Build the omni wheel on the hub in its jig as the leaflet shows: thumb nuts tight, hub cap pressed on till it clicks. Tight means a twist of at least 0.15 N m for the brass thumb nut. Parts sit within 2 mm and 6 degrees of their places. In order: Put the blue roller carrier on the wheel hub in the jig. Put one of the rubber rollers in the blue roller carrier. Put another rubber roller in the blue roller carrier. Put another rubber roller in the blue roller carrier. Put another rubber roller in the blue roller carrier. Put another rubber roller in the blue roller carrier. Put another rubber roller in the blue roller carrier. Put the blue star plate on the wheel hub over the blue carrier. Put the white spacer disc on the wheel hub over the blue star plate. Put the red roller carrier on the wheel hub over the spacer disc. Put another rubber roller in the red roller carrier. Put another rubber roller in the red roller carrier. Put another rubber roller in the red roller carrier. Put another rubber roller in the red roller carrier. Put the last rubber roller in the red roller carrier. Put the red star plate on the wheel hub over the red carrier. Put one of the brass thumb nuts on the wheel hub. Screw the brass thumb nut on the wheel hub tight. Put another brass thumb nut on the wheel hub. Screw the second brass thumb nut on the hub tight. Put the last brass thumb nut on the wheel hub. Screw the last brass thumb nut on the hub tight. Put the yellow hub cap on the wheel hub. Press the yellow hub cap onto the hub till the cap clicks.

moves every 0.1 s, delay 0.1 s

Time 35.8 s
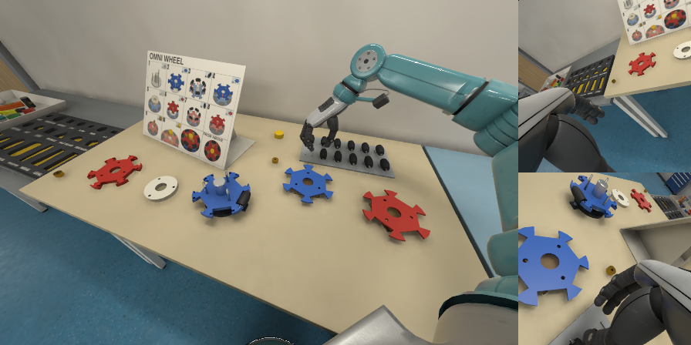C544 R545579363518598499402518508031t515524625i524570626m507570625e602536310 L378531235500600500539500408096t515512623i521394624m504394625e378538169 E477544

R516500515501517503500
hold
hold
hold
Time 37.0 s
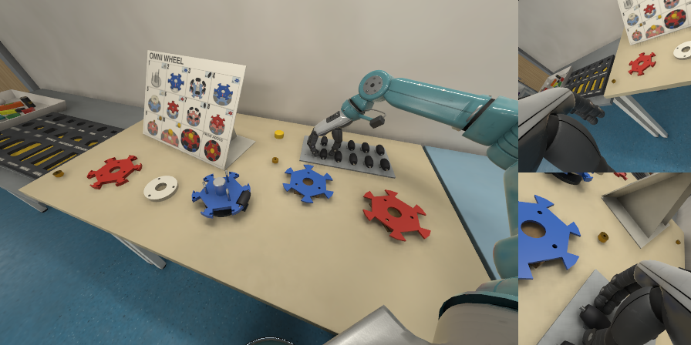C544 R552591368514599496405514527031t515524625i524570626m507570625e607540306 L378531235500600500539500408096t515512623i521394624m504394625e378538169 E477544

R500501500
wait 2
Rt500506500i500493500m500495500
hold
Rt500506500i500493500m500495500
R500500500t500505500i500495500m500494500
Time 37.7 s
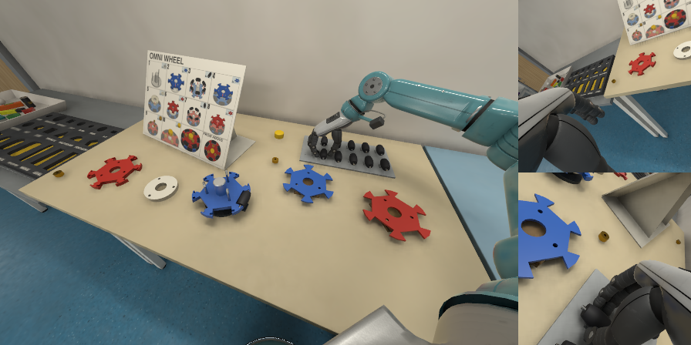C544 R552592368513599497405514528023t516528625i524565626m507566626e607540306 L378531235500600500539500408096t515512623i521394624m504394625e378538169 E477544

Rt500502499i500497499m500499499
Rt500504499i499496499m500499499
R500495500
R498485501i499497499
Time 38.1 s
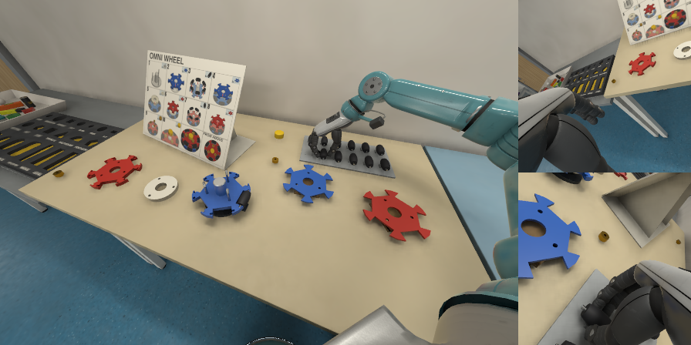C544 R552592368513599496405514527020t515529625i524563626m507564625e607540306 L378531235500600500539500408096t515512623i521394624m504394625e378538169 E477544

R491474498500497502500t500505499i500496499m500497500
R481468493500493506500
R471473487500488510500
R463484481500484513500e497498502
